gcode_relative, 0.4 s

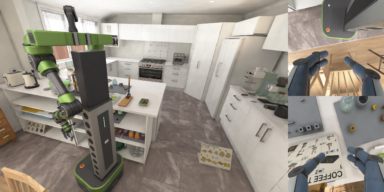R 555 -632 1191, 2 -10 -99, -99 -12 0, 55, tips 0 -36 145, 12 36 146, -12 35 147. L 37 218 841, 0 0 -100, -100 0 0, 40, tips 0 29 145, 12 -28 146, -12 -28 146. Base. Camera -915 584 1675, 44 -78 -44, -86 -51 4

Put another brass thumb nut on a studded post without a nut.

T1 G91 G1 X-58.5 Y-60.4 Z-39.4 A-1.1 B-0.1 C-2.3 S55.1
T2 G91 G1 X-0.1 Y-0.3 Z0.1 A0.0 B0.0 C0.0 S39.9
